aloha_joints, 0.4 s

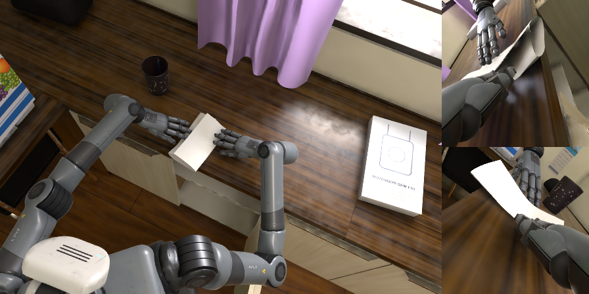R joints -19 40 36 110 87 -81 -52, 401 -489 730, 16 12 -98, 76 62 20, 29, tips 58 103 74, 33 143 97, 6 154 100, -22 144 97. L joints 79 -8 -52 36 92 -67 -68, 563 -246 743, 7 -10 -99, 38 92 -6, 28, tips 58 -103 74, 33 -143 96, 6 -153 102, -22 -144 97. Torso joints 490. Camera -48 -201 1883, 39 -19 -90, -33 -94 5
[1.370, -0.142, -0.900, 0.623, 1.611, -1.166, -1.189, 0.29, 0.058, -0.103, 0.074, 0.033, -0.143, 0.096, 0.006, -0.153, 0.102, -0.022, -0.144, 0.097, -0.336, 0.706, 0.633, 1.921, 1.515, -1.417, -0.914, 0.30, 0.058, 0.103, 0.074, 0.033, 0.143, 0.097, 0.006, 0.154, 0.100, -0.022, 0.144, 0.097, 0.490]

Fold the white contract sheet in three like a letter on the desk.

[1.412, -0.197, -0.923, 0.520, 1.592, -1.177, -1.195, 0.14, 0.058, -0.103, 0.073, 0.034, -0.142, 0.096, 0.006, -0.129, 0.121, -0.022, -0.144, 0.097, -0.345, 0.722, 0.643, 1.954, 1.510, -1.428, -0.870, 0.29, 0.058, 0.103, 0.074, 0.034, 0.142, 0.098, 0.006, 0.153, 0.101, -0.022, 0.144, 0.098, 0.489]
